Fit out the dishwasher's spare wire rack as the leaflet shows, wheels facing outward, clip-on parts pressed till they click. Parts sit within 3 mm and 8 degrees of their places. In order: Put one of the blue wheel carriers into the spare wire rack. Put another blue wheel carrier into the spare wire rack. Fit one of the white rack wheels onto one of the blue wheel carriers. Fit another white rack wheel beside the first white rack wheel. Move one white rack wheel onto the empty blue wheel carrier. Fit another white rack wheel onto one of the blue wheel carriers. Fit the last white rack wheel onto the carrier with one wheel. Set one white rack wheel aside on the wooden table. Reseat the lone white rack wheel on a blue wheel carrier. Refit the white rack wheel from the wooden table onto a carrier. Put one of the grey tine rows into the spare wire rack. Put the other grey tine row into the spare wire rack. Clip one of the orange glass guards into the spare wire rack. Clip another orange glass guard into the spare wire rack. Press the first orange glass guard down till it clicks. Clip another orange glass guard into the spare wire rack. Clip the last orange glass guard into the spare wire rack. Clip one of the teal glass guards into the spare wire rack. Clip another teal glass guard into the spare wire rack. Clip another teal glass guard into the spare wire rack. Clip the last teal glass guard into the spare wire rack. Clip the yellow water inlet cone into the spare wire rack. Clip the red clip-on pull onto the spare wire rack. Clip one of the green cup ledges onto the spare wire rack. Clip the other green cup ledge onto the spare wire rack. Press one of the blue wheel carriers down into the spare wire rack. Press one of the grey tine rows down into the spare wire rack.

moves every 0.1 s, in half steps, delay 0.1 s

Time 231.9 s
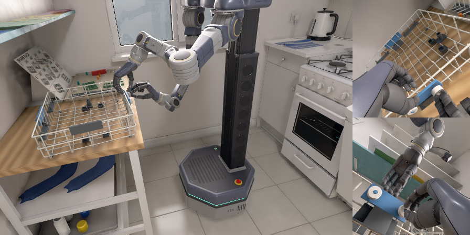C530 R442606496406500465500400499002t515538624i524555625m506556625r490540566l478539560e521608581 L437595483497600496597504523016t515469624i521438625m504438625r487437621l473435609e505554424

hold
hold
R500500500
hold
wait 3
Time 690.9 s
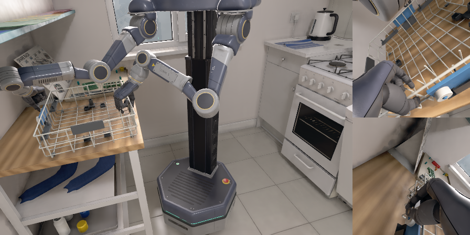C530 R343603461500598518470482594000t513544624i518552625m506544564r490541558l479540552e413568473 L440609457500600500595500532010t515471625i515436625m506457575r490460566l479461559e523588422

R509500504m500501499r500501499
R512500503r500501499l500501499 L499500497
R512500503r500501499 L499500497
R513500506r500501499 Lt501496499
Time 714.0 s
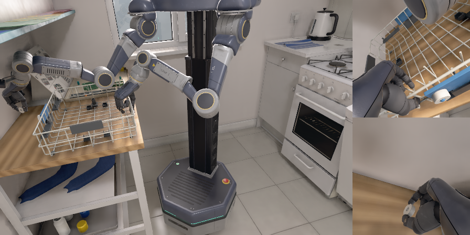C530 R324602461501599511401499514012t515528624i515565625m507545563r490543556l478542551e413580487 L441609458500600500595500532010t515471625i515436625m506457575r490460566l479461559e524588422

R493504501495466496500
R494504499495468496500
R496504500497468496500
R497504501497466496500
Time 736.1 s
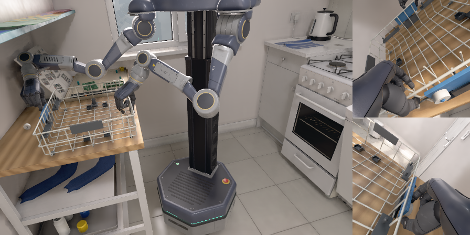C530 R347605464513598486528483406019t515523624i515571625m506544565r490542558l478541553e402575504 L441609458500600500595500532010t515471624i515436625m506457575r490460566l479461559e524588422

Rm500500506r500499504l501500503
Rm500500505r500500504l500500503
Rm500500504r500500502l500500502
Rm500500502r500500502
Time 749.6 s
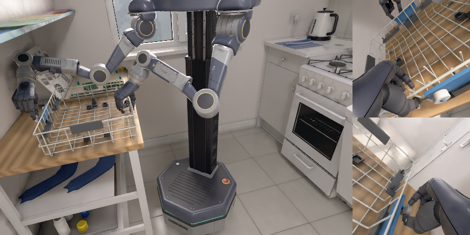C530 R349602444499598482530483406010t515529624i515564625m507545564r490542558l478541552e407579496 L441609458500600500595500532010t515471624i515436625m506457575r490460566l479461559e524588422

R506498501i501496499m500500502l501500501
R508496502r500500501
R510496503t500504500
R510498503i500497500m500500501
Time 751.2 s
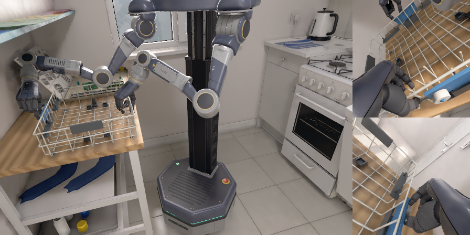C530 R353602445498598482531483406010t515529624i515564626m507544567r490542561l478540555e410582497 L441609458500600500595500532010t515471624i515436625m506457575r490460566l479461559e524588422

Rt500498500i500502500
Rt500497500i500503500
Rt500496500i500505500
Rt500494500i500506500m500500502r500500502l500500502
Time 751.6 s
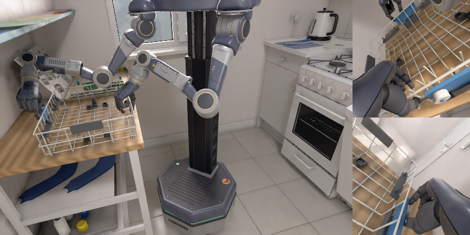C530 R353602445498598481531483406014t515526625i516567626m507544567r490542561l478540555e410582497 L441609458500600500595500532010t515471624i515436625m506457575r490460566l479461559e524588422

Rm500499505l500499503
Rm499499505r500500502l500499504
Rm499500504r500500502l500500502
R503498499501500498500r500500502l501500502
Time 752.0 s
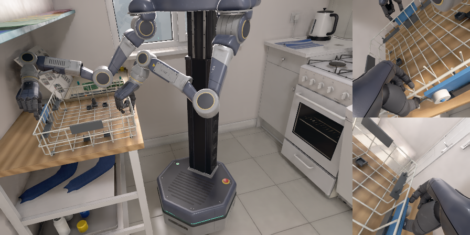C530 R353602445498598481531483406021t515521624i516573626m506543572r490542563l478539558e410582497 L441609458500600500595500532010t515471624i515436625m506457575r490460566l479461559e524588422

R501502498502500492500
R500506500505500485500m500500501r500499501
R497508501507500481500r500499501
R498508499506500483500
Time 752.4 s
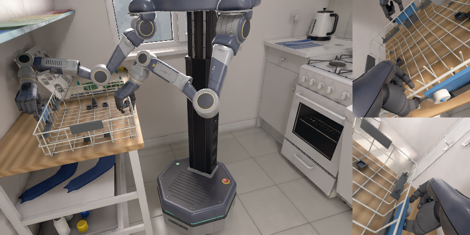C530 R352603444507599484529483406022t515521624i516573626m506544574r490541565l479539560e408580496 L441609458500600500595500532010t515471624i515436625m506457575r490460566l479461559e524588422

R502504501503500488500i499500500r500499501
R504500502
hold
hold
R502498501t500503499i500496499
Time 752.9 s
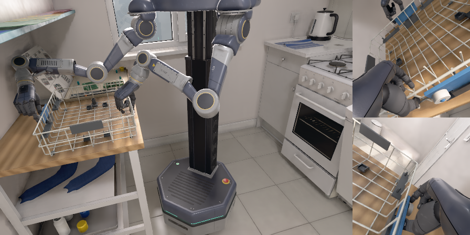C530 R352605444514598486528483406022t515521624i515573626m506544574r490540566l479539560e405576496 L441609458500600500595500532010t515471624i515436625m506457575r490460566l479461559e524588422

R500498500t501507499i501492499m500500499r500500498l500500499
Rt500507500i500492500m500500501r500501500l500501500
Rt500500501i500499500m500500501
Rt500504499i500496499m500500499r500500499l500500499
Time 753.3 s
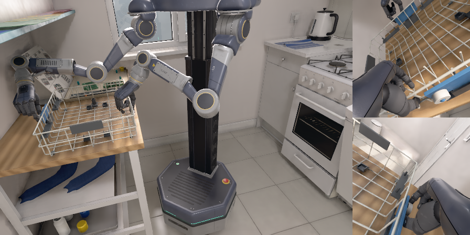C530 R352605444514598486528483406013t515526624i515567626m506543574r490540565l479539559e405575496 L441609458500600500595500532010t515471624i515436625m506457575r490460566l479461559e524588422

Rt500509497i501491497m500500497r500500497l500500497
Rt501513497i502487497
Rm500500497r500500497l501500497
Rm500500497r500500497l501501498
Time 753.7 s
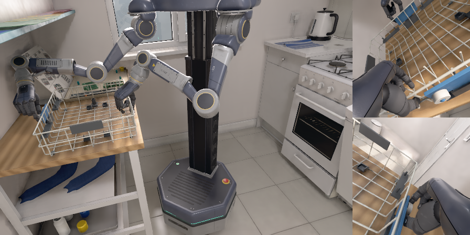C530 R352605444514598486528483406011t515528624i516566625m506543571r490541563l479539557e405575496 L441609458500600500595500532010t515471624i515436625m506457575r490460566l479461559e524588422

Ri501489497m500500497l501501498
Rm500500497r500500497l500500498
Rm500500497l500500498
Rm500500497r500501497l500500498
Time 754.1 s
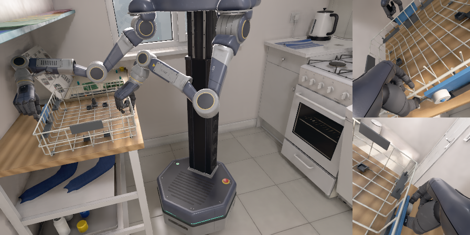C530 R352605444514598486528483406011t515528624i516565625m506544568r490540559l479540554e405576496 L441609458500600500595500532010t515471624i515436625m506457575r490460566l479461559e524588422

hold
Rm500500497l500501498
R506498501m500501498r499501499 L502500501
R508498502 L500500500
R510498503 L500498500
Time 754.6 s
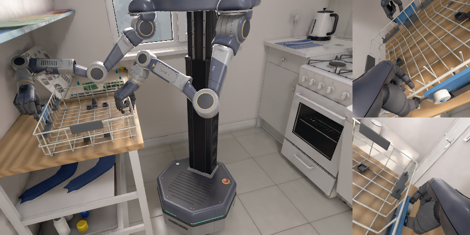C530 R352605444514598486528483406011t515528624i515565625m506544563r490542557l479541551e405576496 L441609458500600500595500532010t515471624i515436625m506457575r490460566l479461559e524588422

R510496503m500501499r500501499l500501500 L500498500t500500501
R510498503 L498498499
R512498503
R512498503 L498498499t500498500
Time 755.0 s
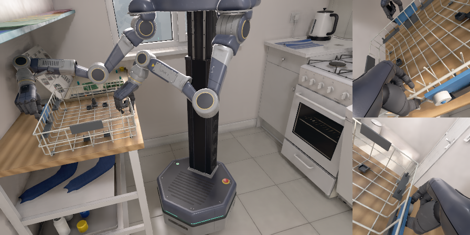C530 R353604445513598486528483406012t514528624i515565625m506545563r490543556l478542551e406577496 L440609458500600500595500532012t515473625i515436625m506457575r490460566l479461559e523588422

R510500503 L498500499t500496500
R510500503t505511497 L498500499
Lt501493499
Lt501492499
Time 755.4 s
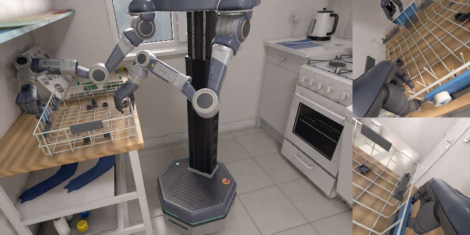C530 R354604445513598486528483405012t513528624i515565625m506545562r490543556l478542551e407578496 L440609458500600500595500532014t514475625i515436625m506457575r490460566l479461559e523588422

Lt501491498
Lt501490498
hold
Lt502489498
R510500503 L497498496
R513500504 Lt502488498
R514500502 L495498497t502487497
R516500503t507511498
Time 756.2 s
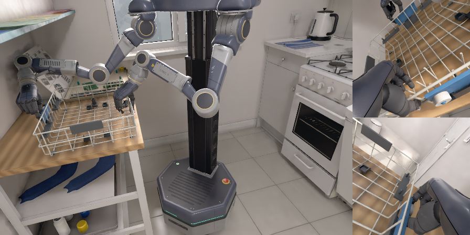C530 R354604445512598486528483405012t512528624i515566625m506545562r490543556l478542551e407578496 L440609458500600500595500532014t514475625i515436625m506457575r490460566l479461559e523588422

Lt502485497
L495498496
R516500503t504511497 Lt502486497
Lt502486498
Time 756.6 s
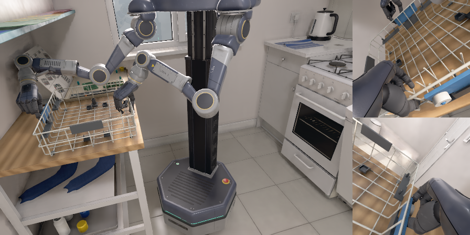C530 R354604445512598486527483405012t512528624i515566625m506545562r490543556l478542551e407579496 L440609458500600500595500531011t515472624i515436625m506457575r490460566l479461559e523588422

hold
hold
hold
R513502502 L495496496t502486497
R508502502 L497498496
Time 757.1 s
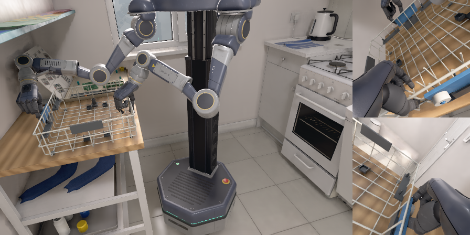C530 R354604445512598486527483405012t511528623i515566625m506545562r490543556l478542551e408579496 L440609458499600500595501531011t515472624i515436625m506457575r490460566l479461559e524588422

R503500499 L499498497
R499500497 L501496498t502488498
R496500498 L501496498
R495500497 L501496498t501493499
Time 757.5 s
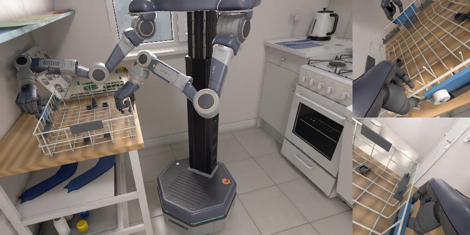C530 R354604445513598486528483405012t512528624i515565625m506545562r490543556l478542551e406577496 L441609458499600500595501532005t516466623i515436625m506457575r490460566l479461559e524589422

R495500497 L501496498
R494500499t501511497 L500498500t501496499
R494498499 Lt500498499
Lt500499500
